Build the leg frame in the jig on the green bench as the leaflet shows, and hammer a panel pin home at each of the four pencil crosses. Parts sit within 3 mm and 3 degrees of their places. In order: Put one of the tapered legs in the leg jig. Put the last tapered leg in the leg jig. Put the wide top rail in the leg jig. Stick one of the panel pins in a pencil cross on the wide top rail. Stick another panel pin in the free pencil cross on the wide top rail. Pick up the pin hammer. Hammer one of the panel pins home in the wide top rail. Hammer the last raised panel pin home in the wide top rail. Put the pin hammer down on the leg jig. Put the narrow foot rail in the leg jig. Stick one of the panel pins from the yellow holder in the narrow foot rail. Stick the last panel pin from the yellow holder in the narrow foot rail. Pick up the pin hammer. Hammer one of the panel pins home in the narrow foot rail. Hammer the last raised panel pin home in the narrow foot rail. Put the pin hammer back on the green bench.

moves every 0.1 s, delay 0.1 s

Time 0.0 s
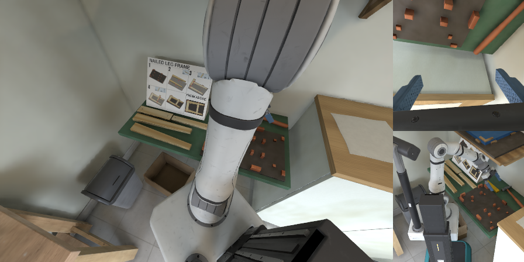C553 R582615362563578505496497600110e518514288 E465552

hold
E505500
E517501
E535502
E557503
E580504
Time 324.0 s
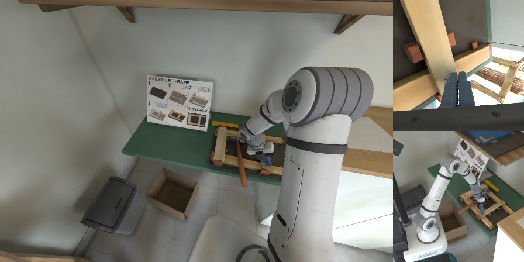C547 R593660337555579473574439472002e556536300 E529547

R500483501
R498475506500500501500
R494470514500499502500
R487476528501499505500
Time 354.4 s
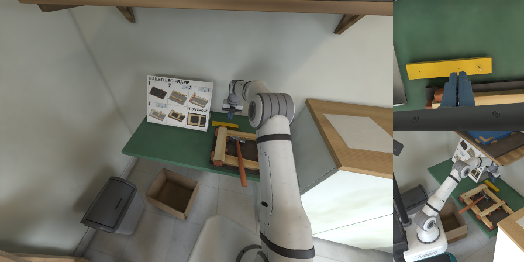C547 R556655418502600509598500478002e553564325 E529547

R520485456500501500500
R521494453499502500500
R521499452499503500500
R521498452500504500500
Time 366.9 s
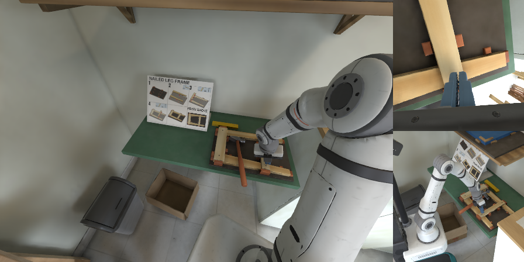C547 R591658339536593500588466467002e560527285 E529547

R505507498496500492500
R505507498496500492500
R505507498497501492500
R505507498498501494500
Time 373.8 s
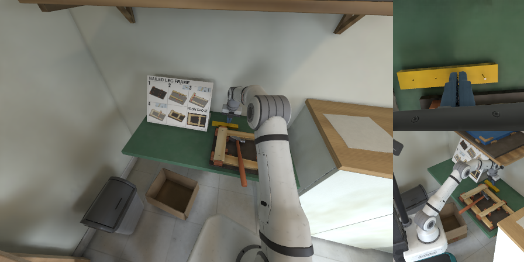C547 R555665419502599512598501478002e553567327 E529547

R500501500
R500501500
R500502500
hold
R501502499
hold
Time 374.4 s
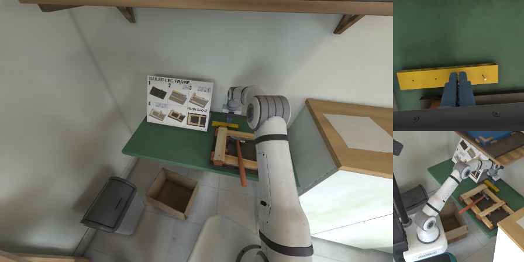C547 R556665420502599513598501478002e553567327 E529547

R502502499
hold
hold
R501502499
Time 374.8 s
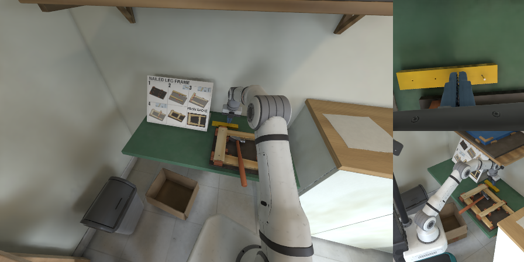C547 R556665420502599513598501478002e553567327 E529547

hold
hold
hold
R501499500
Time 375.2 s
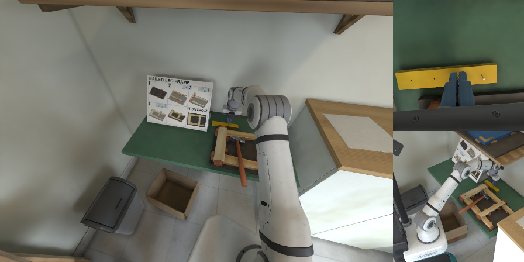C547 R556666419502599512598501478002e553567327 E529547

hold
hold
R501500499
R502500499
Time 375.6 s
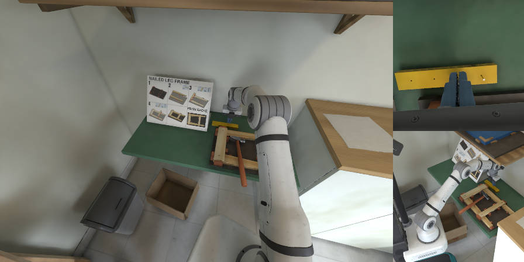C547 R556666419502599512598501478002e553567327 E529547

hold
hold
hold
hold
hold
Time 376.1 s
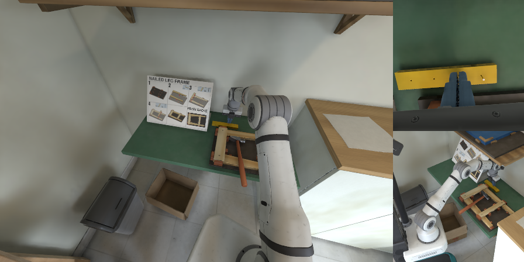C547 R556666419502599513598501478001e553567327 E529547

hold
R501501500
R500502500
R500503500
R500502500500500499500
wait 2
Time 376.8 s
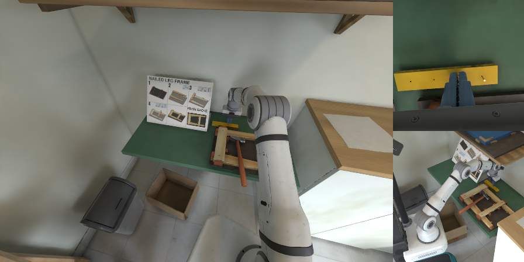C547 R556667419502599513598501478001e553567327 E529547

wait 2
R500501500
R500502500
R500502500
R500501500
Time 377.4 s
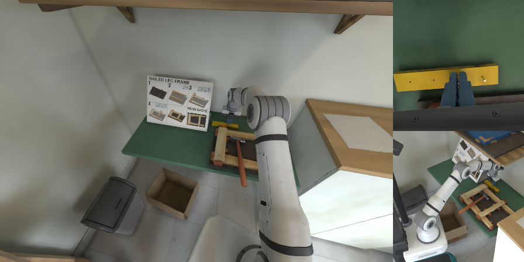C547 R556667419502599513598500478002e553568327 E529547

R500501500
hold
hold
R500501500500500500515
R500501500500500500513
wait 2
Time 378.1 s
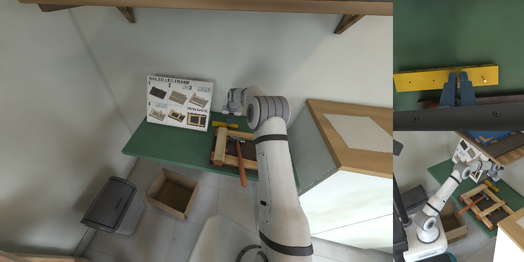C547 R556668419502599513598500478013e553568327 E529547

hold
hold
R500497500
R499493500
R498487499499500500500
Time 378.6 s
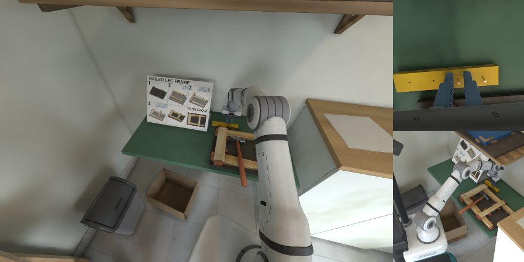C547 R556667419502599513598500478015e553567327 E529547

R497482499497500501500
R498484499497500501500
hold
R500498499
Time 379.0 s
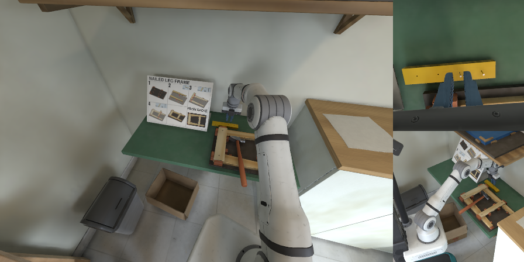C547 R555661419502600510598501478015e553567327 E529547

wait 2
R501503500
R502507500
R503510500
R501511500
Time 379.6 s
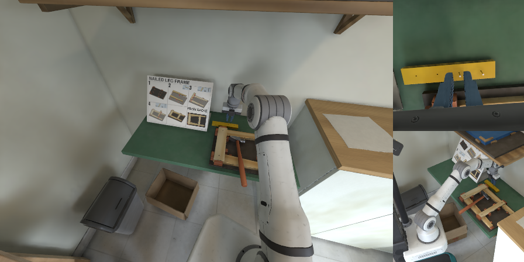C547 R556663419502600509598500478015e553567327 E529547

R500509500
R500507500
R501504500
hold
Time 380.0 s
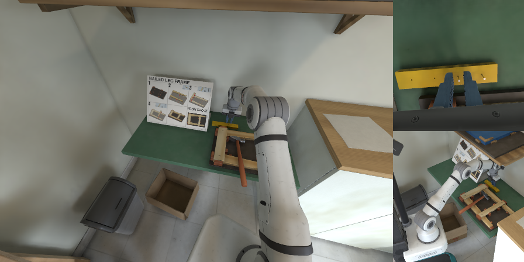C547 R556666419502600509598500478015e553569328 E529547

hold
R500500499
hold
R500500500
hold
R499500500
R499500500500500500494
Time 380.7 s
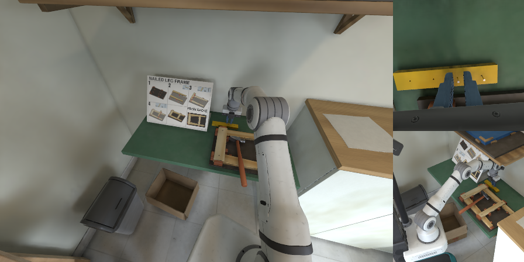C547 R556667419502600509598501478015e553569328 E529547

hold
hold
hold
R500499500500500500497
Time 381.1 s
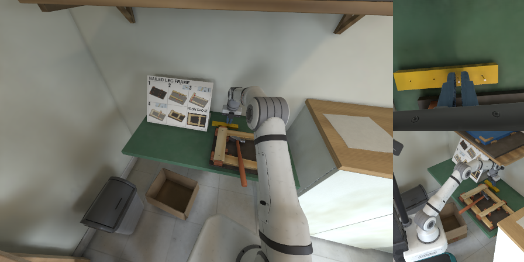C547 R556667419502600509598500478007e553569328 E529547

hold
R500500500500500500497
hold
hold
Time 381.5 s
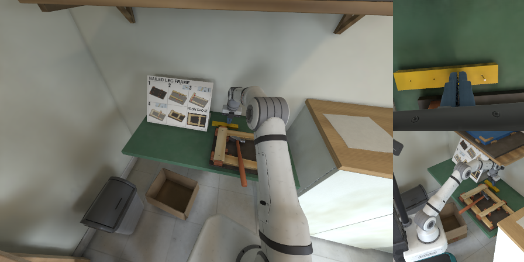C547 R556667419502600509598500478002e553569328 E529547

R500499500500500500504
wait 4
R500498499
R500497499
R500495500
R500493500
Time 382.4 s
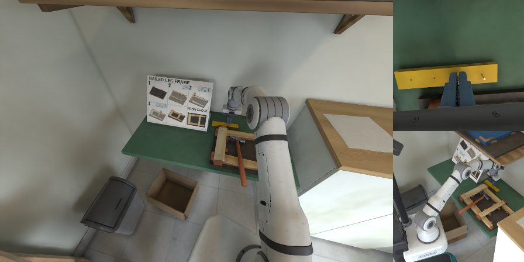C547 R556666419502600509598500478002e553569328 E529547

R501489500
R501484500
R501478499
R502473495
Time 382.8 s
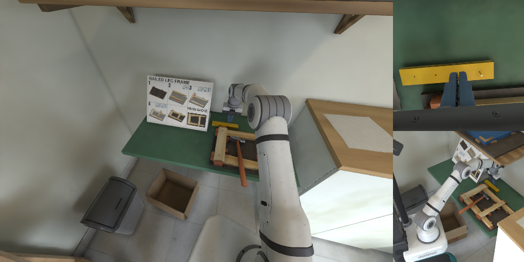C547 R556660419502600509598501478002e553566326 E529547

R508473481
R515476468
R519485458499501500500
R520494454499502500500
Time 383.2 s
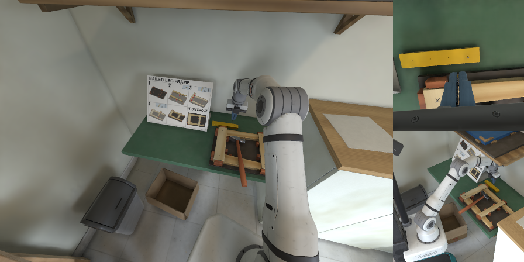C547 R561650408502600510597501478002e556553317 E529547

R520499452499503500500
R520499451500503500500
R520499452500503499500
R521499452500503499500
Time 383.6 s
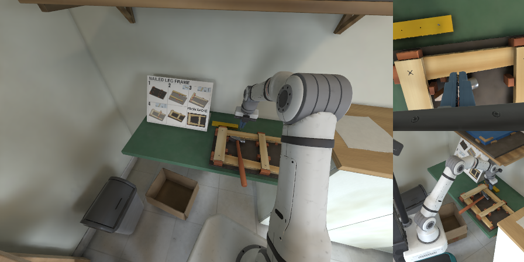C547 R568650391502599510597501474002e558543307 E529547

R521499452499504500500
R520499451499504500500
R520500451500503500500
R521499451500503500500
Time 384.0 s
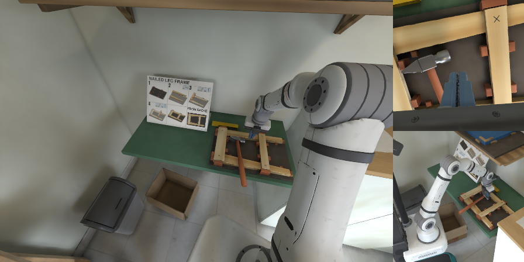C547 R577650371503600509595500469002e561533295 E529547

R523499451500503500500
R523500452499503500500
R521503454
R517505459
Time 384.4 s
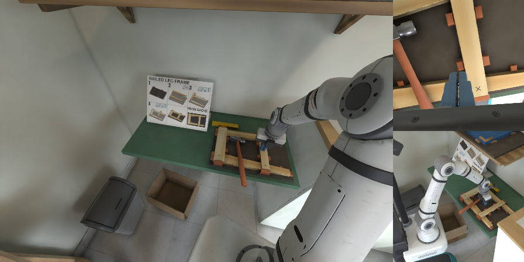C547 R587650349503600510594501466002e565525280 E529547

R511511472500501499500
R506516486
R502512496
hold
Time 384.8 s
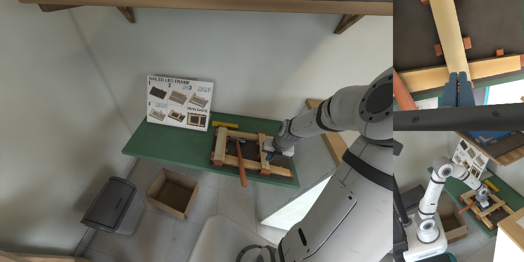C547 R590655341504599510594500465002e566525278 E529547

hold
R500500500
hold
R500501500500500500492
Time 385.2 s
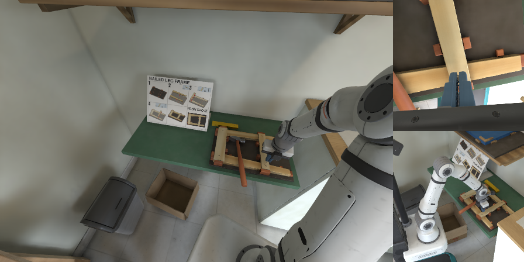C547 R590655341504599509594500465002e566525278 E529547

hold
R499501499
hold
R500501500
hold
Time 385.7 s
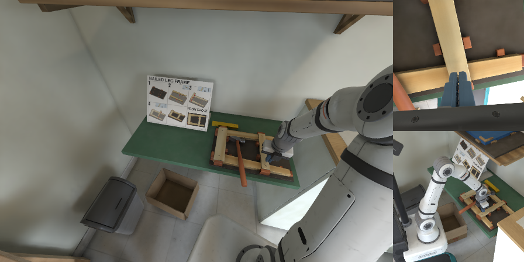C547 R590656341504599510594500465002e566525279 E529547

hold
hold
R500503496498500501500
R500506494496500502500
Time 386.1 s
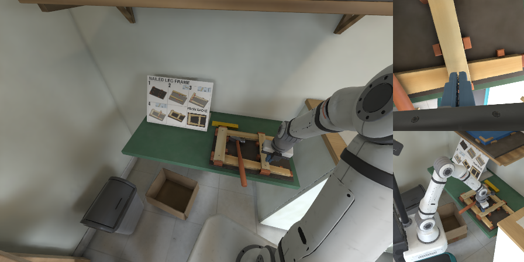C547 R590656340503600509594500465002e567525279 E529547

R500506495
R500505498498500501500
R500503499
R501502500
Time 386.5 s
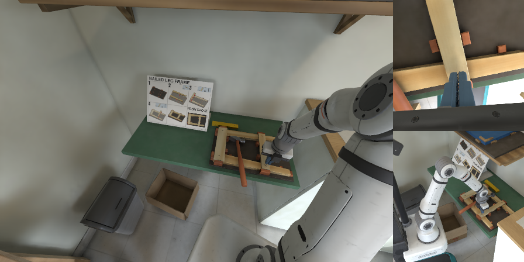C547 R590658339501600505594501465002e568526281 E529547

hold
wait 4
R500503500
R500504500500500498500
R500505499498500493500
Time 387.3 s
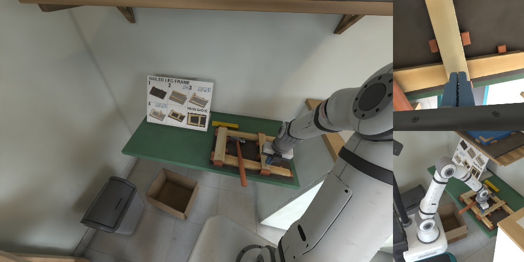C547 R590658339502600505594500465001e568526281 E529547

R501505499496500489500
R501505500496500491500
hold
hold
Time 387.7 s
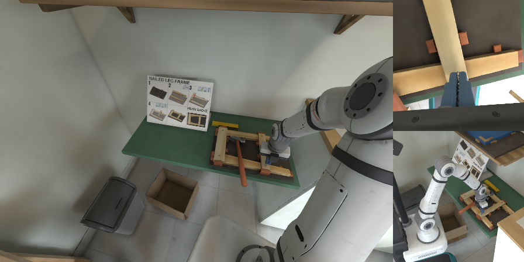C547 R590658339512599502593489465001e565526282 E529547

hold
hold
R502506499498500496500
R503506499497500492500
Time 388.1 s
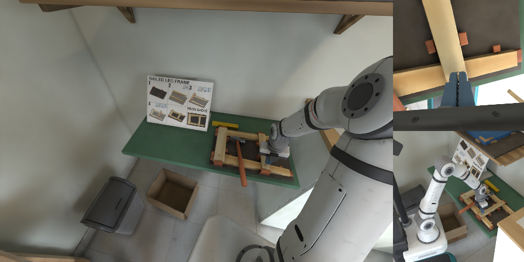C547 R591658339514599501593487465002e565526283 E529547

R503506499496500490500
R503506499496500491500
R503506499497500492500
R503506499497500492500
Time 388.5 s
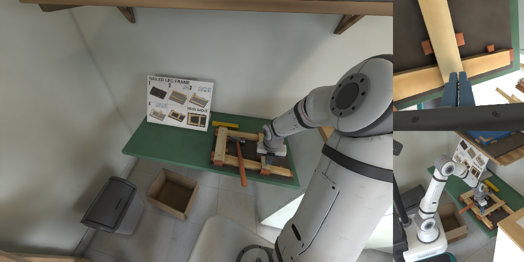C547 R591658339526597496590474466002e563527285 E529547

hold
hold
hold
hold
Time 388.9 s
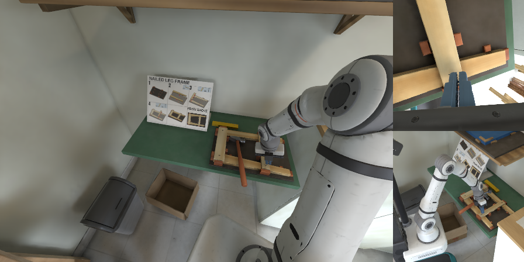C547 R591658339530595495589470466002e562528286 E529547

hold
R502507499499500496500
R502507499497500493500
R502507499496500492500
R502507499496500492500
